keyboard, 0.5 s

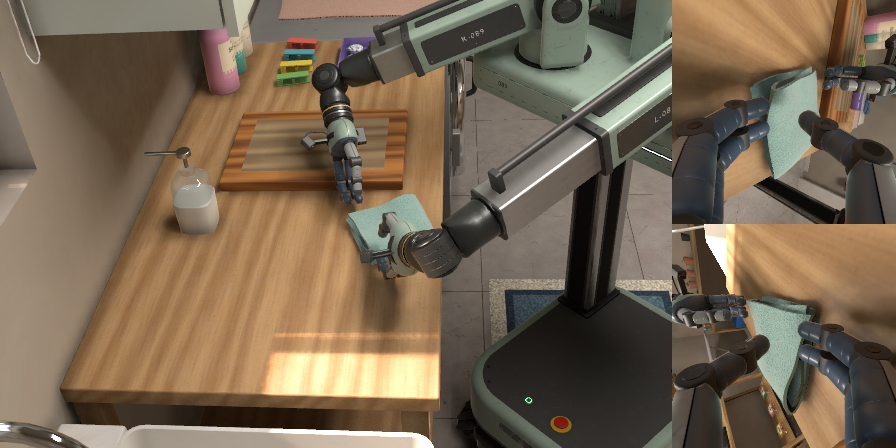R -53 995 1333, 15 53 -83, -25 84 49, 25, tips 0 -21 145, 12 20 147, -12 21 146. L -1 994 1170, -31 56 77, -4 -82 58, 25, tips 0 22 145, 12 -20 146, -12 -20 147. Camera 1051, -6 62 78, 100 9 0

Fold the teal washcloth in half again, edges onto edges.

R> a3 r15 w6 L> d2 r14 s6
